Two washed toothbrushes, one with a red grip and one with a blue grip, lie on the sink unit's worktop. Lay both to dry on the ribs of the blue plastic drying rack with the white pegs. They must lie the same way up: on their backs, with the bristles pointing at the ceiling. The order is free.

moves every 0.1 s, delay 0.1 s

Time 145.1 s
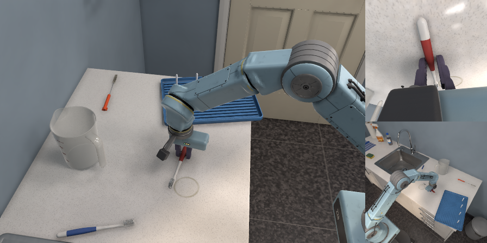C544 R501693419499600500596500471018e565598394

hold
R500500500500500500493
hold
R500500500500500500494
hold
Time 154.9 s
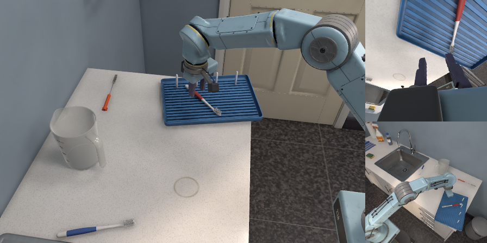C544 R510667457495600501572502569036e580595416

R488491449501487504500
R487493448502487504500e506484481
R486495448502487504500
R486496448501487504500
R484497447501486504500
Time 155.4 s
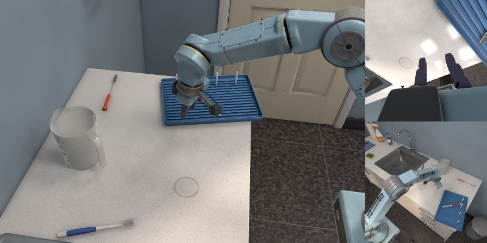C544 R503663426487599502550505586036e583585404

R483499448502487504500
R481501449502487504500
R479502450501487504500
R478503452501487504500
R476504452501487504500
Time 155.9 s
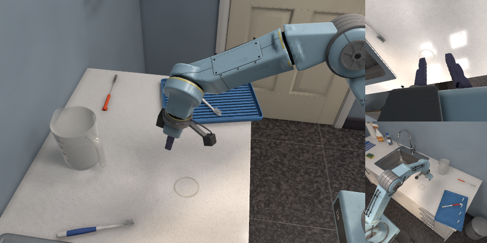C544 R494663401479598501529505596036e580583393

R474506453502487504500
R472509455502487505500
R469510456501487505500
R466512460501487504500
R462515464502487504500
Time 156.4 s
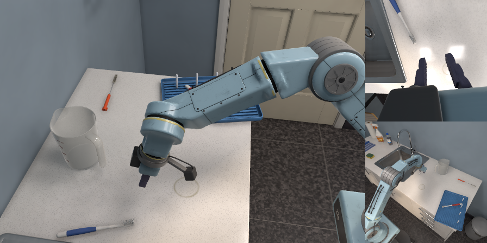C544 R477667373471596497501503600036e569589384

R459518468502487505500
R458519475501488504500
R462517483501493503500
R467516489500498501500
R475512494
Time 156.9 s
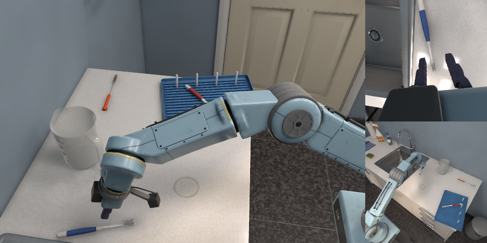C544 R456676358467594494482500598036e553609376

R481509498
R490504499500500501500
R496501500
hold
hold
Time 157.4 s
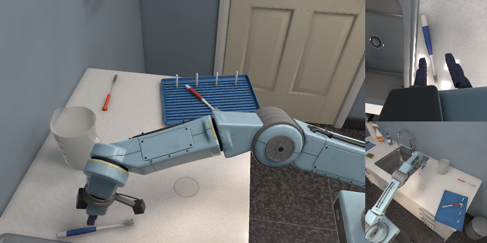C544 R449679357466594493482500598036e547621371

hold
R500501500
R499503500
R498505500
R497505499
R497505499
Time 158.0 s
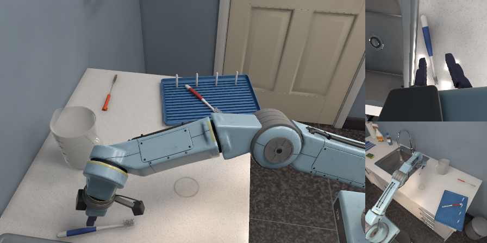C544 R448681357466594493482500598036e546622371

R498506499
R498506500
R498505500
R498505500
R498505500
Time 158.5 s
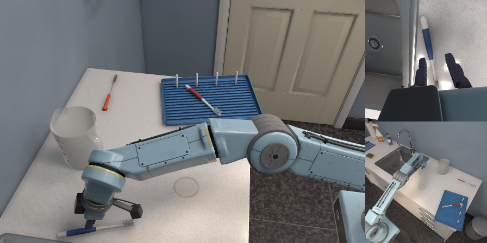C544 R447684357466594493482500598036e545626371

R498506500
R498506500
R498505500
R499505500
R499505500
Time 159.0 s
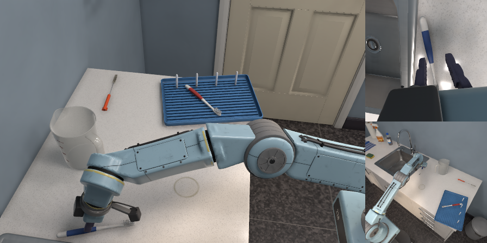C544 R446687357466594493482500598036e544628370

R498506500
R498506499
R498505499
R498504500
R498505500
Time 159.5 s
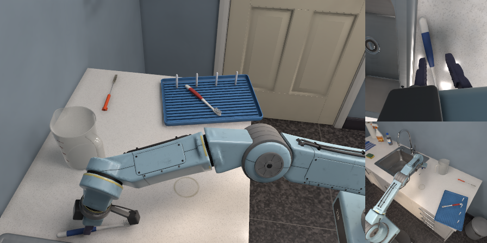C544 R445690357466594493482500598036e543631369

R498506500
R498506499
R498504499
R499502499
hold
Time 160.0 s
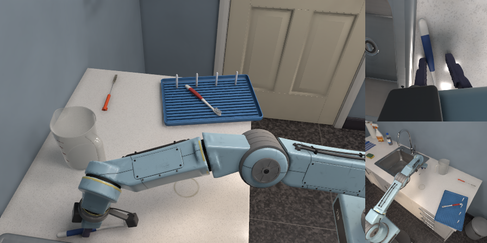C544 R444692356466594493482500598036e542635369

R500501500
hold
hold
R500500500500501500490
hold
hold
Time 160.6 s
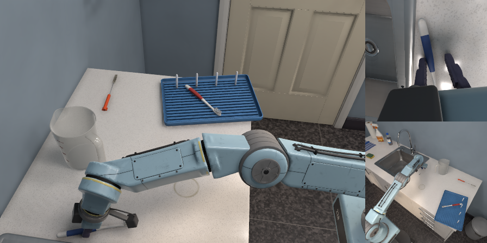C544 R444692356466594494483500599030e542635369

hold
R500500500500499500492
hold
hold
hold
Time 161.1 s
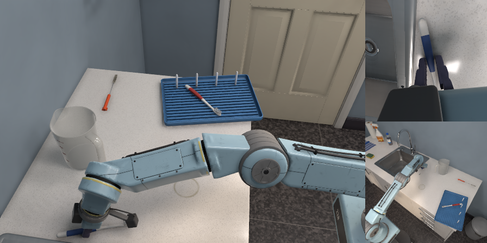C544 R444692356466594493482500598018e542635369

R500500500500501500493
hold
R500500499500500500495
hold
R500500500500500500496
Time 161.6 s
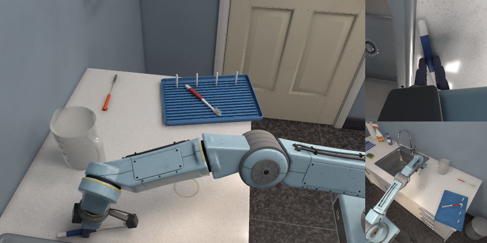C544 R444692356466594494483500598014e542635368

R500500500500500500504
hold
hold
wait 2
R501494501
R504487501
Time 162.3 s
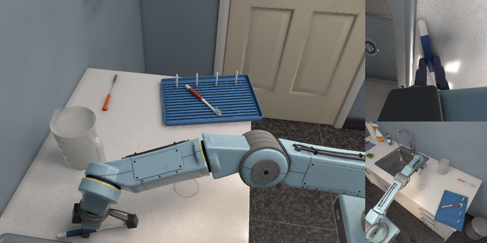C544 R444693356466594494483500598013e542635368

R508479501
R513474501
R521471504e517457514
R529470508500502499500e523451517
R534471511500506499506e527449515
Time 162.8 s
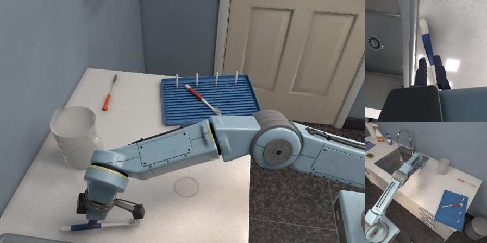C544 R450681357466594494483500598015e547620372

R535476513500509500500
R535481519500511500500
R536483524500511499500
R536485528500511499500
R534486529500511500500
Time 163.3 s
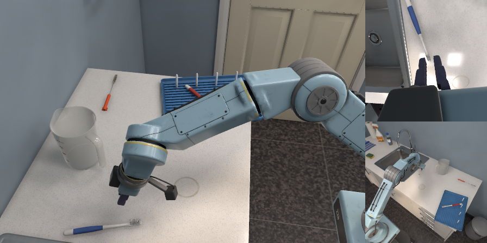C544 R469669366466594499499500600015e563595379

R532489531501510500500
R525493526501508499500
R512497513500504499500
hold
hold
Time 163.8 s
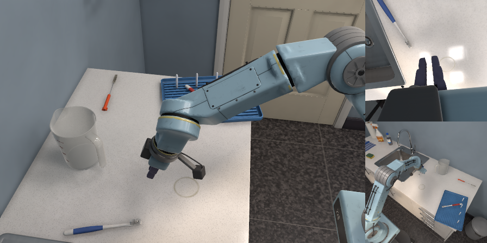C544 R484664379466594505515500599011e575583382

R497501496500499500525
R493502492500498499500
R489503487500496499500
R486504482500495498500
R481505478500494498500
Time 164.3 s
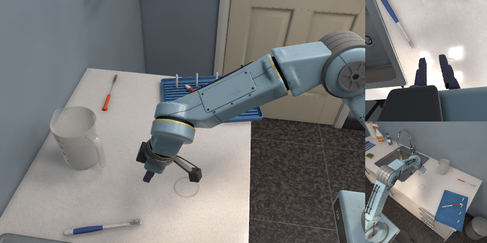C544 R481664377467594504513500599024e573585381

R477508476500493498500
R475511477500493497500
R474514478500492497500
R473517481500492498500
R474518484500493498500
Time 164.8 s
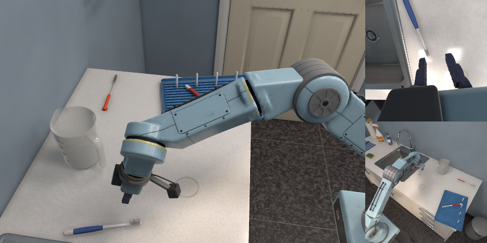C544 R470668365471596501500499600036e560598376

R474521486500493498500
R475523490499493498500
R479522495499494498500
R482519498500496499500
R487514498
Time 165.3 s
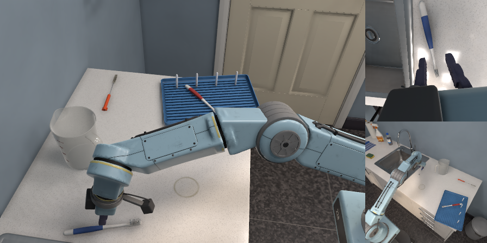C544 R455681358476597496485501599036e547620371

R491510500
R496505501
hold
hold
hold
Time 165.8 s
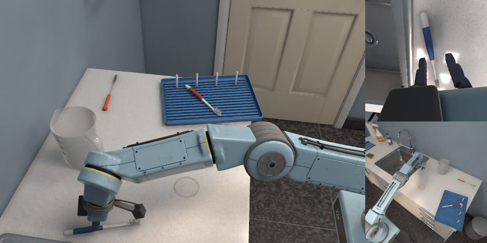C544 R451685357476597496484500599036e544629368

hold
R499502500
R497505500
R497506500
R498505500
R498504500
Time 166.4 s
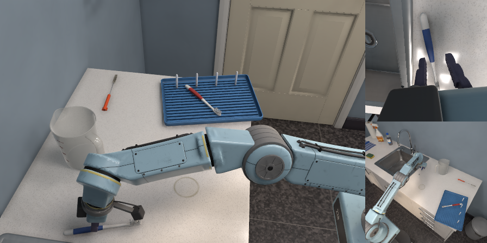C544 R450687357476597496484500599036e543631368

R498506500
R498506501
R498505501
R498505500
R498505500
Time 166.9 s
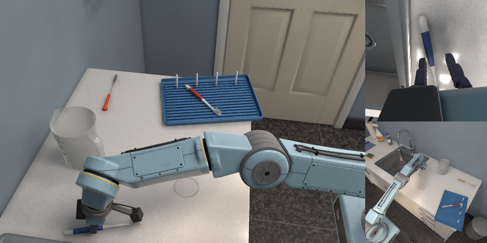C544 R449690357476597496484500599036e542635367

R498504501
R499504501
R499503500
R499502500
hold
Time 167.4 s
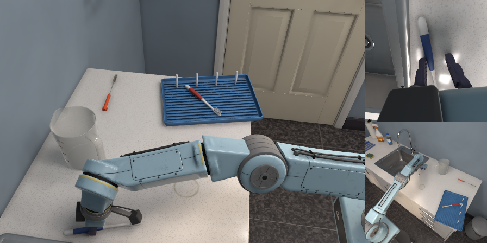C544 R448692358476597496484500599036e541637367

R500502500
hold
R500502500
hold
R500501500
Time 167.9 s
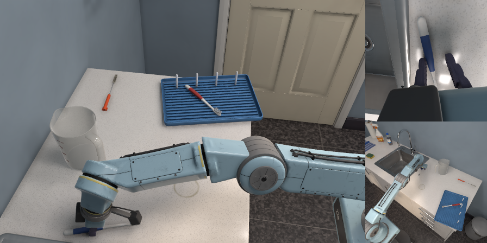C544 R448693358476597496484500599036e541638367

hold
R500502500
hold
R500500500
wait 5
R499500500500500501492
R497501499
R496501499500500502500
R495501499500500502500
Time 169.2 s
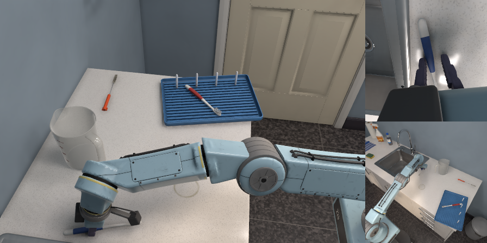C544 R447693357475597496484500599028e541639367

R494501499499500503500
R494501498
R494501498500500502500
R495501498500500502500
hold
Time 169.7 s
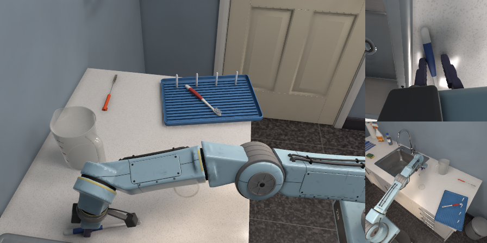C544 R445693357471596496484500599028e541641366

hold
R499501500500500500494
hold
hold
R500501500
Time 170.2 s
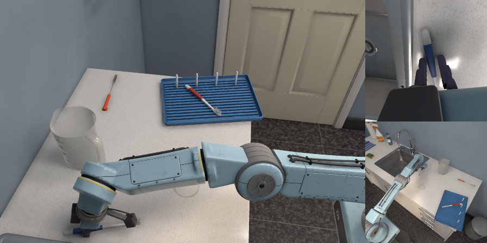C544 R444693357471596495484500599022e540642365

R500501500500500500495
hold
hold
hold
R500501500500500500494
hold
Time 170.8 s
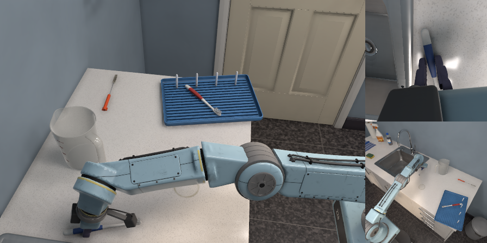C544 R444693357471595495484500599017e541641366

R500501500500500500494
hold
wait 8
R500500500
R500499500
R501497500
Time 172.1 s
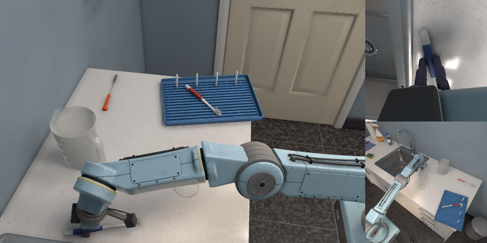C544 R444693357471595495484500599014e541641366

R501494500
R502492501
R503491501
R503490501
R503491500
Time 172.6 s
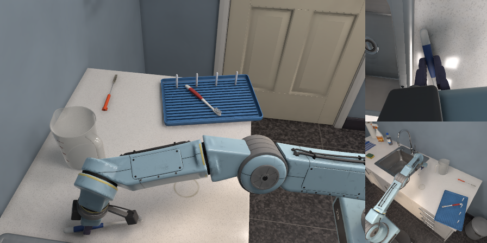C544 R445690357471595495484500599014e541637367

R502494500
hold
hold
R503496501
R507491501
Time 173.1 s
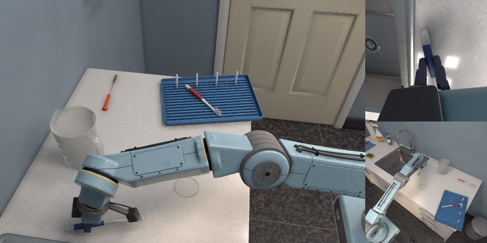C544 R446687357471595495484500599014e542634367

R512486502
R517486503
R525484505
R531483508
R533484511500503500500
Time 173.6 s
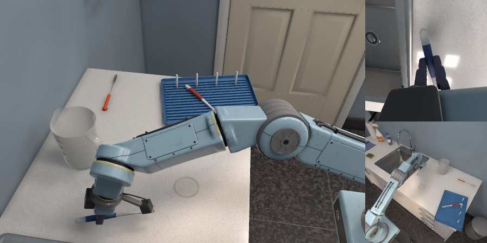C544 R454681359470595495484500599014e548617372

R532487515500507499500
R532490518500509499500
R532492520500509500500
R530493522500509500500
R528494523500509499500
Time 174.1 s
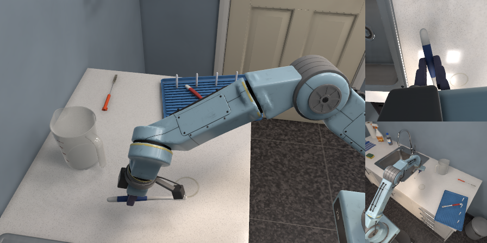C544 R473673368469595499498500600014e562596379

R527494525500509499500
R525494526500509500500
R524495527500509500500
R523497528500509499500
R523497528500509500500
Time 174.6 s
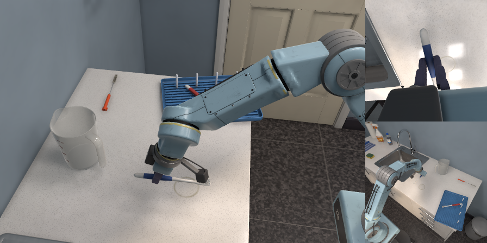C544 R486671381470595504514500599014e574585383

R522496529500509500500e517489510
R521496530500509500500e516491511
R520498532500509499500
R519499532500509499500
R518498533500509500500
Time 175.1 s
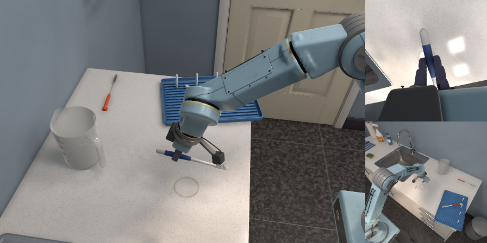C544 R499669399472596509532500595014e583579387

R517499533500509500500
R517500534500509500500
R517501534501509500500
R517501533501509500500
R516501533500509500500
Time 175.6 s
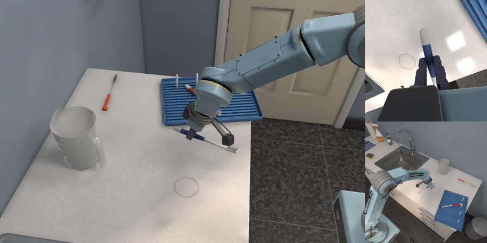C544 R508669415473595514546500589014e588577392

R514502534500509500500
R513502535500509499500
R512501535500509499500
R512501535500509500500
R511502535500509501500
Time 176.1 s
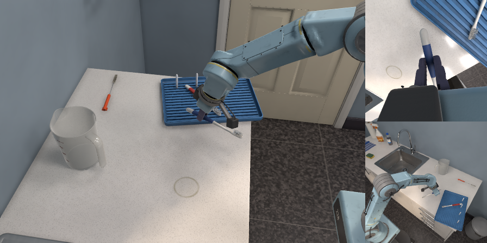C544 R516670436477596519562500578014e590577398

R510503535500509500500
R510504536500509500500
R511504535500509500500
R511504535500509500500
R509506535501509500500e499510518
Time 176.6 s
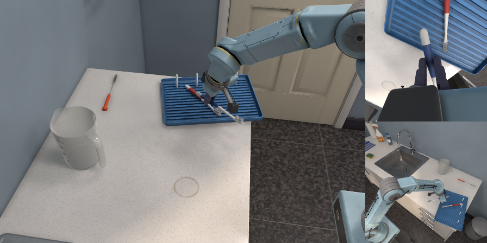C544 R522672456480596522575500566014e591580405

R508507536501507500500e499511520
R509508536500504500500
R509510535
R509513534
R508515532
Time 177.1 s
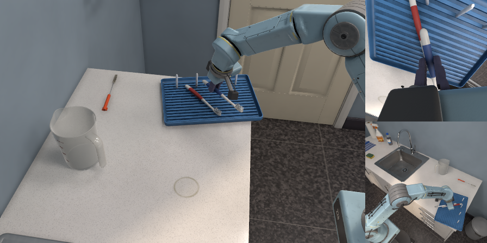C544 R526676473483596524580500560014e590587416

R505515526
R503515520
R502514513
R501511508
R500506503
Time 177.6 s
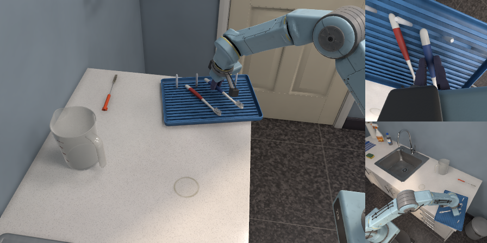C544 R529684486482596524580500560014e590595426

hold
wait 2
R500501500
R500504500
R500506500
R499506500
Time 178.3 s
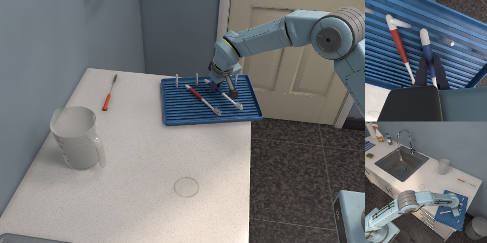C544 R529686487482595524580500560014e589596427

R499505500
R500505500
R500504500
R500504500
R500504500
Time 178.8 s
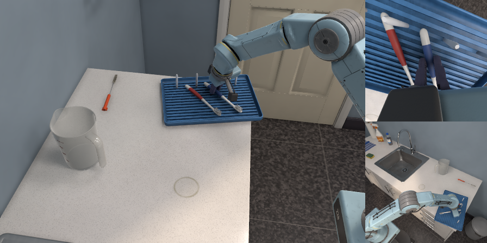C544 R529689487482595524580500560014e588597427

R500504500
hold
R500502500
hold
R500502500
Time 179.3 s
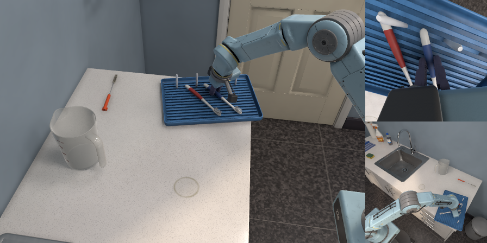C544 R529691487482595524580500560014e588598428

hold
R500500500
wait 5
R500500500500500500515
R500500500500500500503
R500500500500500500506
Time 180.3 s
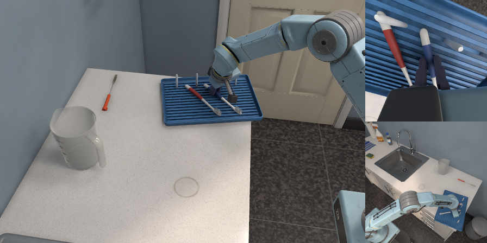C544 R529691487482595524580500560016e588598428

hold
hold
hold
R500500500500500500505
hold
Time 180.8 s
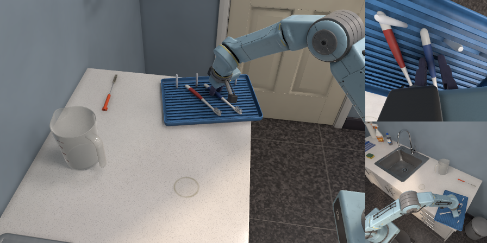C544 R529691487482595524580500560022e588598428

R499500499500500500505
R499499499
R499498499
R500496498
R501493498
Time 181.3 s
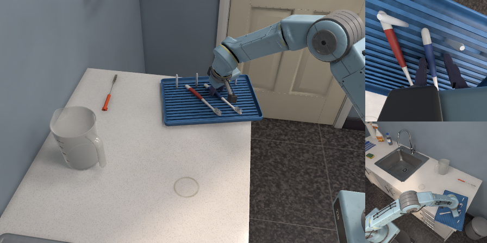C544 R528690487482595524580500560032e588598427

R502486497
R503480496
R505475494
R506471492
R507466492
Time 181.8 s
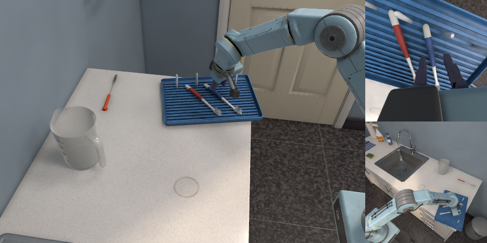C544 R529683485482595524580500560032e591592424

R507463492500500500540
R508462491
R507463489
R505469490
R503476493
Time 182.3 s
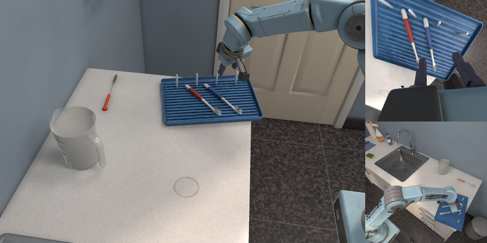C544 R534662480482595524580500559055e598582416

R502482496
R503487497
R502493499
hold
R500500500
